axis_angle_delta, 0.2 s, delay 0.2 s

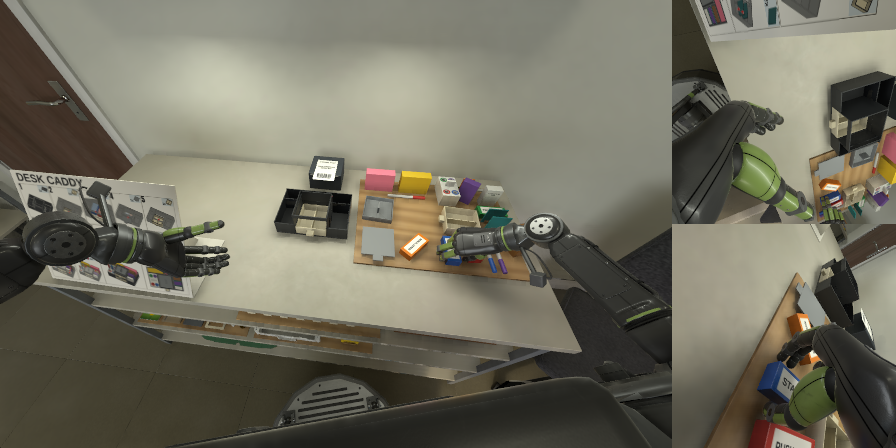R 412 -398 31, 28 -2 -96, 24 97 5, 52, tips 15 14 124, 24 80 126, 6 80 125, -10 40 66, -21 40 59. L 427 191 206, 28 -93 -24, -11 -28 95, 96, tips 15 12 123, 21 -106 124, 4 -106 125, -13 -107 122, -28 -104 102. Base. Head -8 50. Camera 98 -11 617, 64 -9 -77, -14 -99 0

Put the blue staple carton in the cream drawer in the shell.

right position: 0.0 0.0 0.0; gripper: 3.6; thumb: 0.0 0.8 0.0; index: 0.0 -1.0 0.0; middle: 0.0 -0.9 0.0; ring: 0.0 0.0 0.0; little: 0.0 0.0 0.0
left position: 0.0 0.0 0.0
base: 0.0 0.0 0.0
head: 0.0 -0.1
